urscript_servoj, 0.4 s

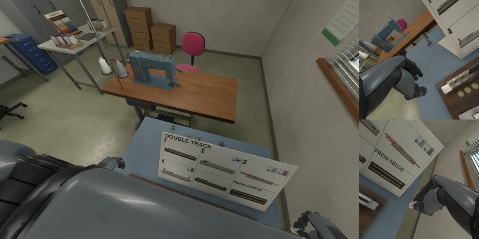R joints 15 133 -100 136 -74 -23 163, 180 -407 175, -14 -5 -99, 99 -7 -14, 0, tips 16 35 124, 24 50 125, 6 52 124, -14 43 56. L joints 1 115 -97 133 -73 -44 153, 165 344 128, 0 0 -100, -100 1 0, 29, tips 17 -24 124, 26 -70 125, 6 -70 125, -13 -40 67. Torso joints 740. Base. Camera 120 21 745, 56 17 -81, 29 -96 0
servoj([0.2693, 2.3276, -1.7535, 2.3713, -1.2884, -0.3956, 2.8423]) # right
rq_move(255) # right
set_thumb([0.016, 0.035, 0.124]) # right
set_index([0.024, 0.050, 0.125]) # right
set_middle([0.006, 0.052, 0.124]) # right
set_ring([-0.014, 0.043, 0.056]) # right
servoj([0.0128, 2.0028, -1.6857, 2.3266, -1.2765, -0.7727, 2.6672]) # left
rq_move(178) # left
set_thumb([0.017, -0.024, 0.124]) # left
set_index([0.026, -0.070, 0.125]) # left
set_middle([0.006, -0.070, 0.125]) # left
set_ring([-0.013, -0.040, 0.067]) # left
set_torso([0.740])
set_base([0.000, 0.000, 0.0000])

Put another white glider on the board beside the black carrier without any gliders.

servoj([0.0807, 1.9187, -2.0594, 2.3146, -1.3419, -1.0704, 2.7066]) # right
set_thumb([0.021, 0.050, 0.119]) # right
set_index([0.024, 0.045, 0.123]) # right
set_middle([0.006, 0.049, 0.122]) # right
set_ring([-0.013, 0.043, 0.057]) # right
servoj([0.0128, 2.0030, -1.6857, 2.3263, -1.2773, -0.7729, 2.6681]) # left
rq_move(177) # left
set_ring([-0.013, -0.040, 0.066]) # left
set_base([0.000, 0.000, -0.0003])
